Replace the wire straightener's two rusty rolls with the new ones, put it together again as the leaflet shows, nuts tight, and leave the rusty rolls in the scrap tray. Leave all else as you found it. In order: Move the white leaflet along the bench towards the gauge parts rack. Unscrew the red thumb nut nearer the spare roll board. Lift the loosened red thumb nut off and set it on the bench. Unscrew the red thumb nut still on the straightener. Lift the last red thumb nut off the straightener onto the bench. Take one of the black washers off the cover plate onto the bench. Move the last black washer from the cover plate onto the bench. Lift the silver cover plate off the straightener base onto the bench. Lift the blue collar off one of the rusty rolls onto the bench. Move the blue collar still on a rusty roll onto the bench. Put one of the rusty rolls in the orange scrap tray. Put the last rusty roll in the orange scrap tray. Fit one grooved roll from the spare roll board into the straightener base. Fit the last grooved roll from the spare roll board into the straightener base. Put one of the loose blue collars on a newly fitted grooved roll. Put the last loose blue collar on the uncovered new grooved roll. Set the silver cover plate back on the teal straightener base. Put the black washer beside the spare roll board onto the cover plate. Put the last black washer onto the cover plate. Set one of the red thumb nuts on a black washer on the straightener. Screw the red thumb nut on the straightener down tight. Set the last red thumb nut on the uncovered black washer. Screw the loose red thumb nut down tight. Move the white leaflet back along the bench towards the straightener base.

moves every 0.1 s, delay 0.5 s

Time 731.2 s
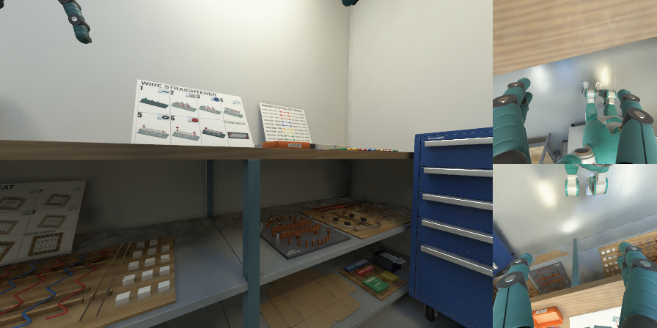C502 R513454301499600499401499485126t500425646i512574647m488574647e582424303 L414453319499600500599501515126t500575645i512426647m488426647e383430261 E491502

hold
R500498500e499501503 L500498500
R500493499e495503508 L500493499e501492498
R500487499e493501511 L500487499e502486497
R500482499e492496510 L500481499e502481497
R500476499501500500500e492491507 L500476499501500500500e503478498
R500474500e492487504 L500473500e504478500
R500476500e496483500 L500476500e504479500
R500479500e499480497 L500479500e503479499
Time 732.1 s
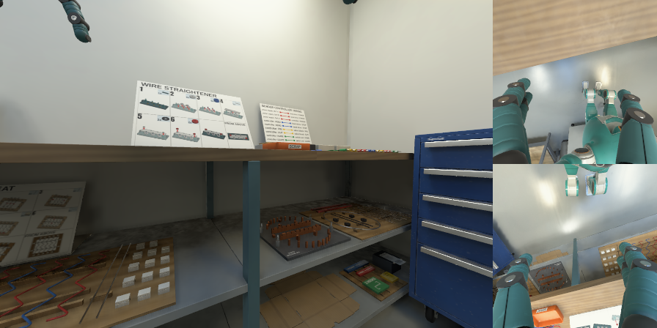C502 R513453301499600500401499485126t500425646i512574647m488574647e580427305 L414453318499600500599501515126t500575645i512426647m488426647e383430260 E491502

R500480500e501479496 L500479500e502479499
R500479500e501478496 L500478500e502478498
R500477500e501477495 L500477500e503477498
R500477499e500477495 L501478500e503478499
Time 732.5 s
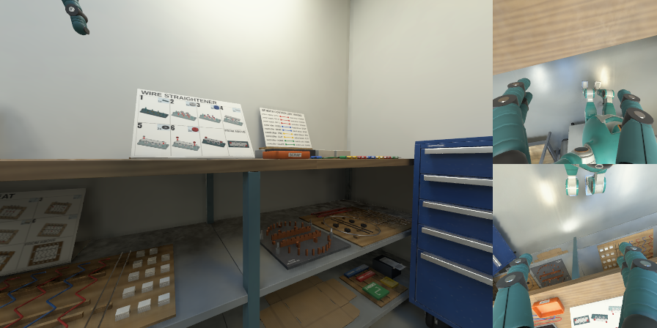C502 R513451300499600500401499485126t500425646i512574647m488574647e578431307 L414450318499600501599501515126t500575645i512426647m488426647e385430259 E491502

R500479499e500478496 L501478499e502479498
R500478500e501478496 L500478499e502479498
R500478500e501478495 L499478500e502478498
R500478500e501478495 L500479500e502478498
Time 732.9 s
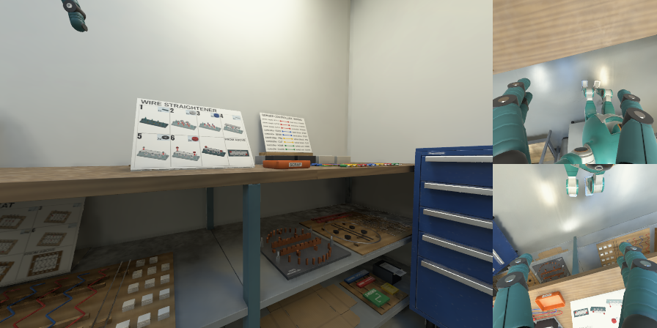C502 R513450299499600500401499485126t500425646i512574647m488574647e578431304 L415450317499600501599501515126t500575645i512426647m488426647e386429257 E491502

R500479500e500479496 L500480500e502479499
R500482501e501481496 L500482501e502479498
R500487502e502483496 L499487502e501481498
R500493502e502489498 L499494502e500488499
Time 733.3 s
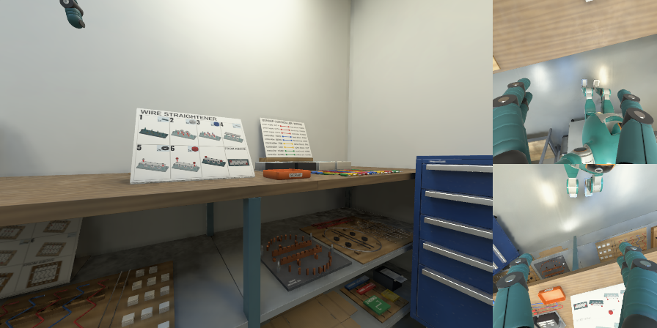C502 R513451298499600500401499485126t500425646i512574647m488574647e578430301 L415450315499600501599501515126t500575645i512426647m488426647e388429256 E491502

R500499502499500500500e501497500 L500500502499500500500
L500503502
R500500500
hold
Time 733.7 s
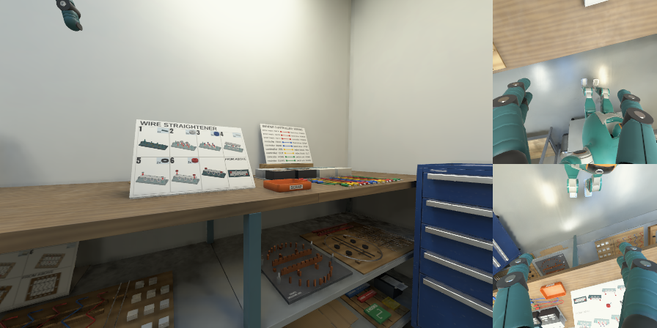C502 R513454297499600500401499485126t500425646i512574647m488574647e579433297 L415454314499600501599501515126t500575645i512426647m488426647e389432254 E491502

L500498498
hold
B504503502
B509507504
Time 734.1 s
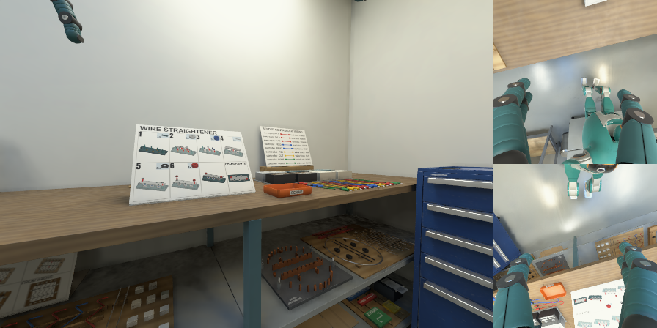C502 R513456297499600499401499485126t500425646i512574647m488574647e579434297 L415456315499600500599501515126t500575645i512426647m488426647e389432254 E491502

B515512506
R497500502 B520516509
B525520511
B530524513
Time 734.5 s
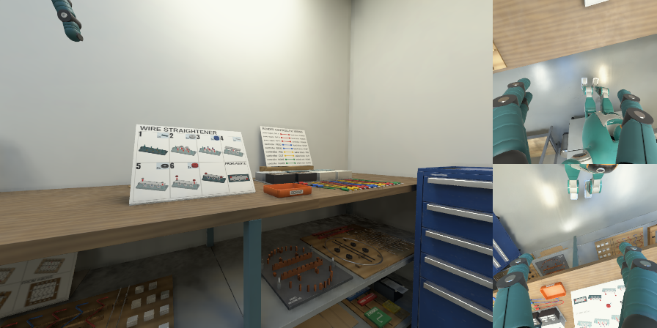C502 R513456297499600499401499485126t500425646i512574647m488574647e579434298 L415455314499600500599501515126t500575645i512426647m488426647e388432254 E491502

B534527515
B538530517
B541533518
B543535520
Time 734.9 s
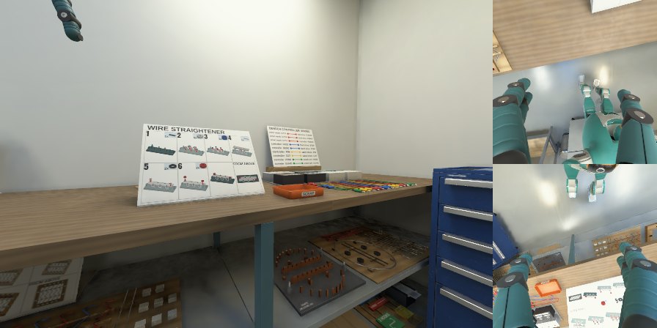C502 R513456297499600499401499485126t500425646i512574647m488574647e581433296 L415455314499600500599501515126t500575645i512426647m488426647e390432253 E491502

B545537521
B547538521
B548539521
B548539522
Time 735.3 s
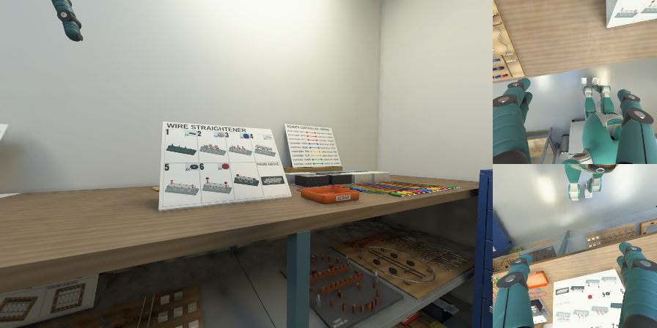C502 R513456297499600499401499485126t500425646i512574647m488574647e579433297 L415455314499600500599501515126t500575645i512426647m488426647e389432254 E491502

B548539522
B547538521
B545536520
B542534519
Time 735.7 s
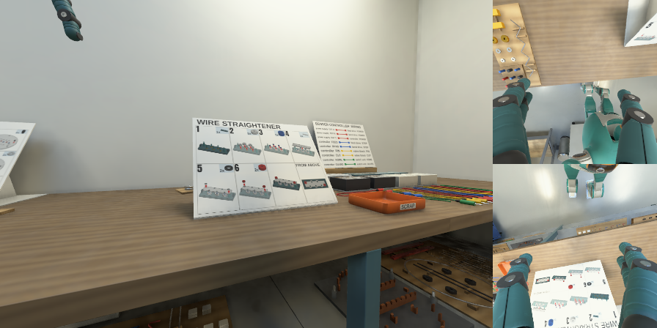C502 R513456297499600499401499485126t500425646i512574647m488574647e579433297 L415455314499600500599501515126t500575645i512426647m488426647e389432254 E491502

B539532517
B536529516
B532526514
B528522513
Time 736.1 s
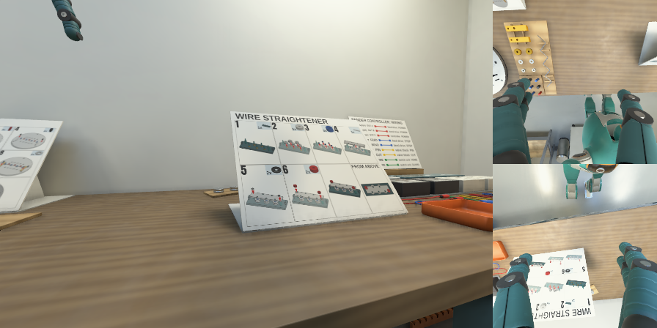C502 R513456297499600499401499485126t500425646i512574647m488574647e582433294 L415455314499600500599501515126t500575645i512426647m488426647e391432252 E491502

B523518510
B518514508
B512510505
B507505503
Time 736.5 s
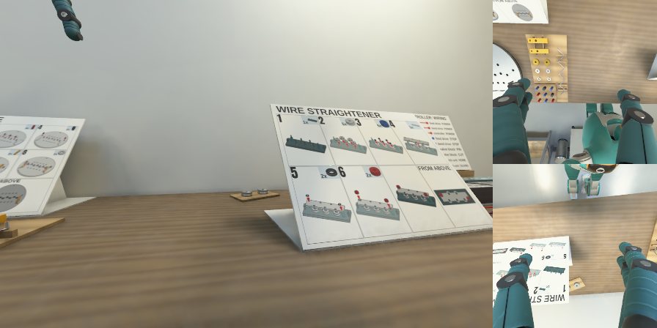C502 R513456297499600499401499485126t500425646i512574647m488574647e580433297 L415455314499600500599501515126t500575645i512426647m488426647e389432253 E491502

hold
hold
hold
hold
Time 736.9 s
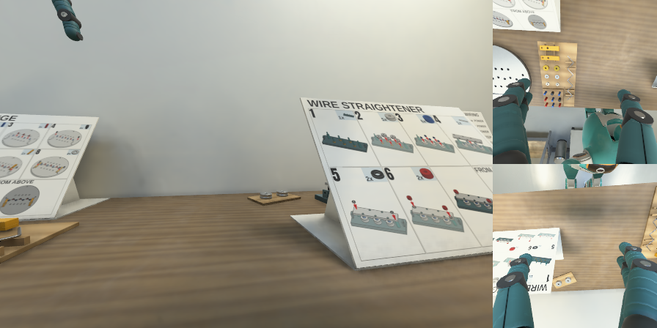C502 R513456297499600499401499485126t500425646i512574647m488574647e580433297 L415455314499600500599501515126t500575645i512426647m488426647e389432253 E491502

hold
hold
hold
hold
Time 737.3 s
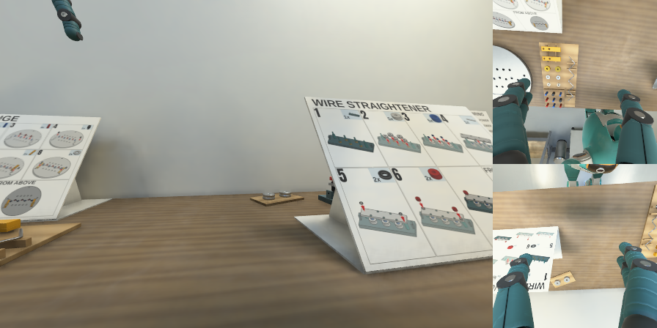C502 R513456297499600499401499485126t500425646i512574647m488574647e579433297 L415455314499600500599501515126t500575645i512426647m488426647e389432254 E491502

hold
R500499500 L500499500
R500493498501500500500e500493497 L500492498501500500500e501493497
R501483496e501483492 L501481496e503483494
R501475496502500500500e501476489 L501474496502500500500e505477494
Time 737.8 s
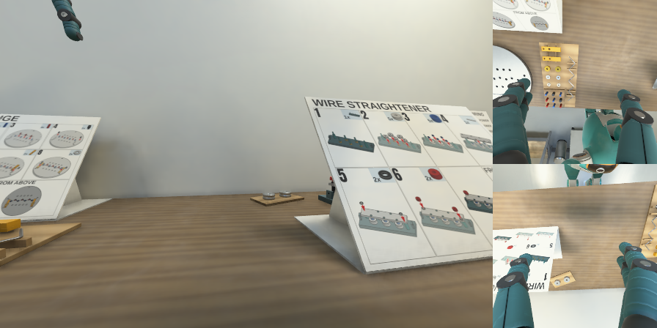C502 R513456297499600499401499485126t500425646i512574647m488574647e579433297 L415455314499600500599501515126t500575645i512426647m488426647e389432254 E491502

R500477498e500478490 L500477498e506479497
R499485502499500500500e500485493 L499486502499500500500e506484500
R499496506498500500500e501492496 L499498506498500500500e505490502
R500503505498500500500 L499505506
R500506503 L499507503499500500500
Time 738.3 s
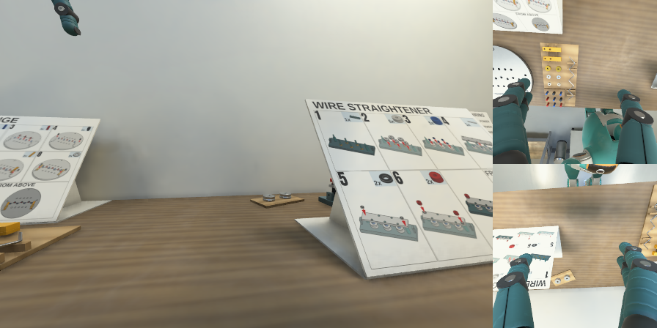C502 R514454295499600501401499485126t500425646i512574647m488574647e579431294 L415453313499600501599501515126t500575645i512426647m488426647e390430251 E491502

L500502500
hold
L500498498500500500500
L500499499
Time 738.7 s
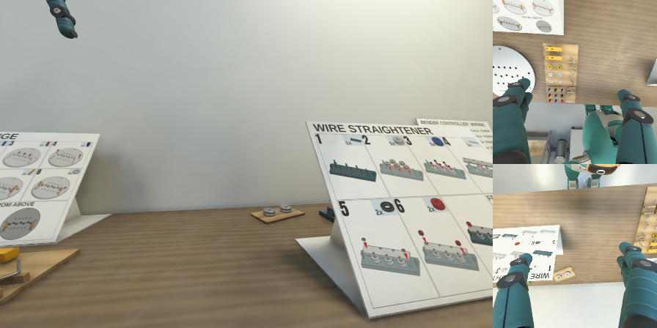C502 R514460295499600500401499485126t500425646i512574647m488574647e580437290 L415459313499600501599501515126t500575645i512426647m488426647e392436250 E491502

hold
hold
hold
hold
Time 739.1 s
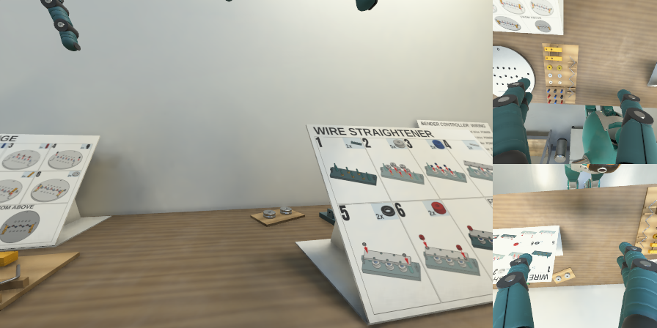C502 R514460296499600499401499485126t500425646i512574647m488574647e580437291 L415460313499600500599501515126t500575645i512426647m488426647e392436251 E491502

hold
hold
hold
R501500500t500501500i500499500m500499500
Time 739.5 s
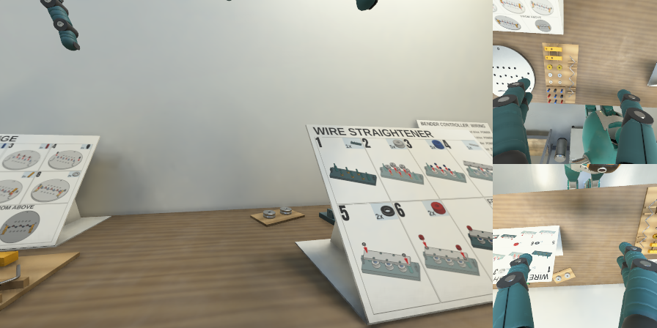C502 R514460296499600499401499485126t500425646i512574647m488574647e580437291 L415460313499600500599501515126t500575645i512426647m488426647e392436251 E491502

R505500503500503500500t500509500i500491500m500491500e506495496
R512500508500508500500t500512500i500488500m500488500e514492491
R523499514500516500500t500511499i500489499m500489499e522490485 Le500500500
R532498520500522500500t500508499i500490499m500490499e529488479
R538501524500525500500t500506500i500489500m500489500e528490479
R539500526501527500500t500506500i500488500m500488500e526493480
R540498526501527500500t500506500i500487499m500487499e523498484
R540500526500527500500t500507500i500488494m500488494e520498485
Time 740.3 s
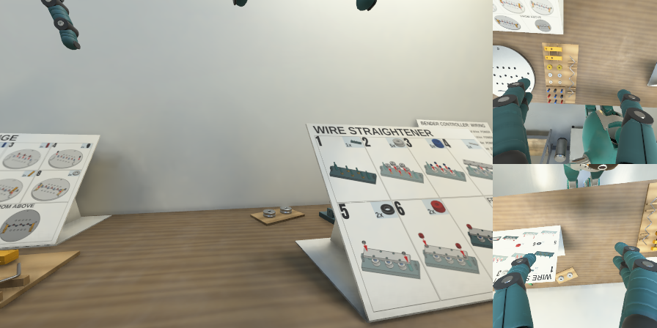C502 R517460298499600499400499493111t500435646i512563647m488563647e585434287 L415459313499600500599501515126t500575645i512426647m488426647e392435251 E491502

R540500526500528500500t500508500i500487488m500487488e516499488
R540499526501528500500t500509499i500488486m500488486e514502491
R540501527500527499500t500509495i500496493m500496493e510506497
R540500526500527499500t500509491i500497495m500497495e509505496
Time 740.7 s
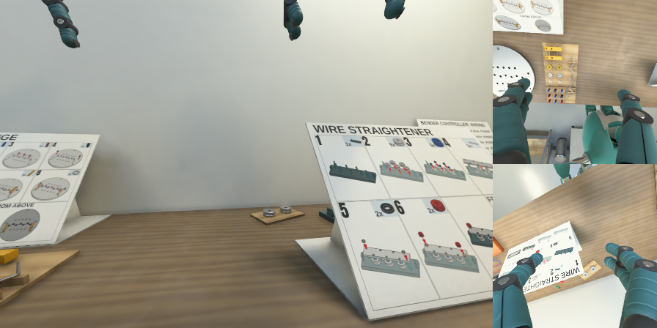C502 R535459310499600500407499536085t500445646i512547646m488547646e597431279 L415459313499600500599501515126t500575645i512426647m488426647e392435251 E491502

R540500526501527500500t500510488i500498498m500498498
R539501526501527500500t500512491i500499499m500499499
R539505525500528499500t500515497i500491496m500491496
R537511524500526499500t500498501i500499500m500499500
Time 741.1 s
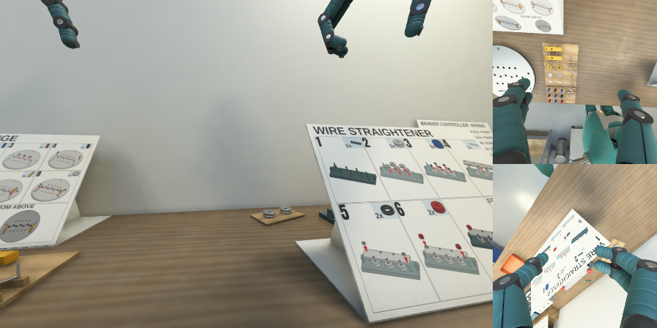C502 R550459320499600500426499567061t500454645i512532633m488532633e603432276 L415459313499600500599501515126t500575645i512426647m488426647e392436251 E491502

R532521521501519499500t500497497
R525531517501512499500t500498497i500502501m500502501
R515534510t500508497i500493498m500493498e511511499
R507531504t500499500i500501500m500501500e511508495
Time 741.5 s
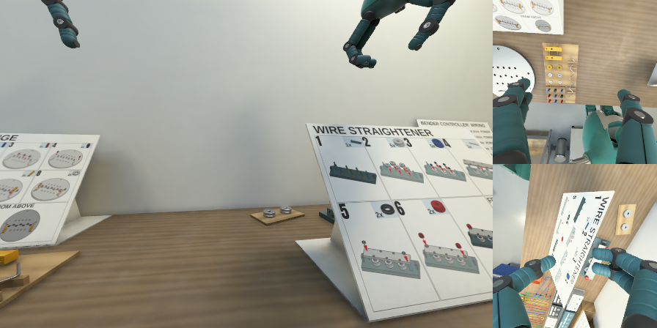C502 R568460332498600500459499591045t500468633i512531631m488531631e605435275 L415459313499600500599501515126t500575645i512426647m488426647e392436251 E491502

R502522501t500498499
R500514500
R499506500
hold
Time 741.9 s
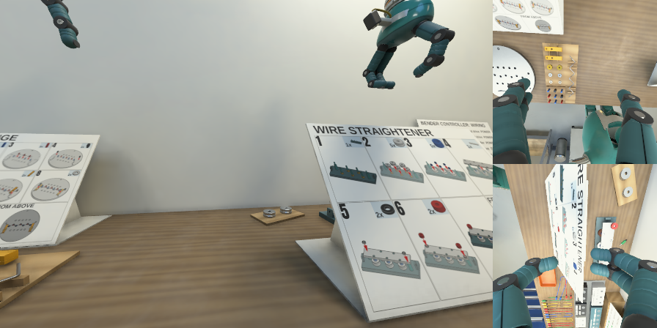C502 R580470340499600500483500599042t500469631i512528630m488528630e609440276 L415459313499600500599501515126t500575645i512426647m488426647e392436251 E491502

hold
hold
hold
R500506503500501500500t500502500i500499500m500499500
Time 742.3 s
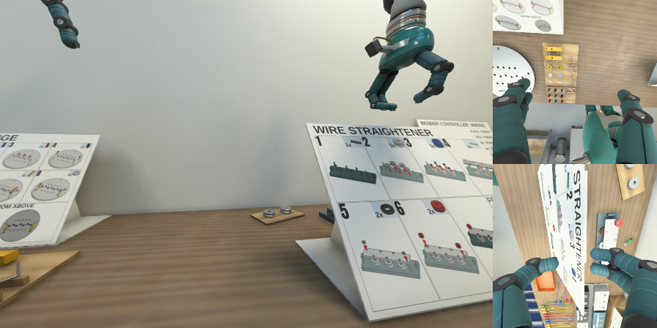C502 R581479341500600501483499599043t500469630i512529630m488529630e611441275 L415459313499600500599501515126t500575645i512426647m488426647e392436251 E491502

R501513505
R501519505500501500500
R500521503i500499500m500499500
R500521501
R500520500
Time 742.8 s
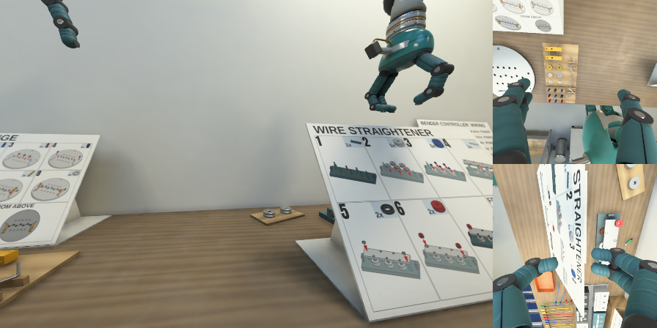C502 R581480341500600501484499599043t500469629i512529630m488529630e611442275 L415459313499600500599501515126t500575645i512426647m488426647e392436251 E491502

R500517500
R500513500
R500507500
R500502500
